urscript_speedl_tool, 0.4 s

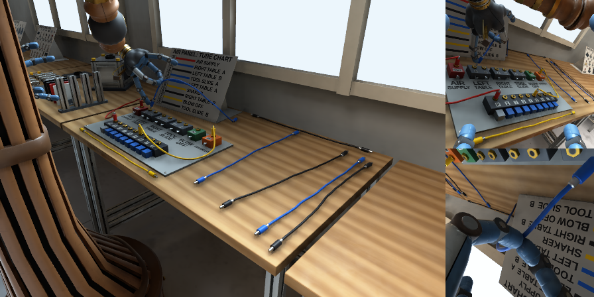R -267 338 1324, 74 63 -23, 30 -1 96, 0, tips 0 -9 165, 115 0 177, 0 8 166, -116 0 177. L -664 261 1173, 98 -2 19, 5 -95 -32, 195, tips 0 110 179, 110 0 179, 0 -109 179, -109 0 179. Camera 505, 0 44 90, 100 0 0

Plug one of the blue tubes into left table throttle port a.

speedl(in_tool([0.004, 0.008, -0.030, -0.24, -0.27, -0.14]), a=5) # right
rq_move(255) # right
set_thumb([0.000, 0.000, 0.000]) # right
set_index([0.000, 0.000, 0.000]) # right
set_middle([0.000, 0.000, 0.000]) # right
set_ring([0.000, 0.000, 0.000]) # right
speedl(in_tool([0.000, 0.000, 0.000, 0.00, 0.00, 0.00]), a=5) # left
rq_move(0) # left
set_thumb([0.000, 0.000, 0.000]) # left
set_index([0.000, 0.000, 0.000]) # left
set_middle([0.000, 0.000, 0.000]) # left
set_ring([0.000, 0.000, 0.000]) # left
